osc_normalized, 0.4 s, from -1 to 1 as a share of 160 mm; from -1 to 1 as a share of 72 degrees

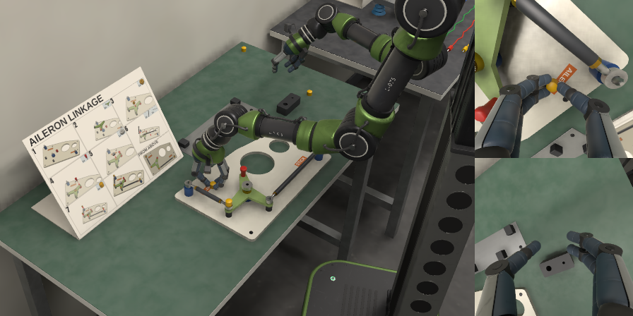R 439 -363 116, 37 -15 -91, -66 -73 -15, 40, tips 0 -29 145, 12 28 147, -12 28 146. L 543 137 28, -8 -1 -100, 99 14 -8, 7, tips 0 13 145, 12 -12 146, -12 -12 146. Base. Camera 196 1390 1270, 16 -73 -66, -97 -24 2

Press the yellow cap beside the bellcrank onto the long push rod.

[0.000, 0.000, 0.000, 0.000, 0.000, 0.000, 0.36, 0.000, 0.000, 0.000, 0.000, 0.000, 0.000, 0.000, 0.000, 0.000, -0.050, 0.008, 0.172, -0.006, -0.059, 0.071, 1.00, 0.000, 0.000, 0.000, 0.000, 0.006, -0.003, 0.000, 0.006, -0.005, 0.000, 0.000, 0.000]
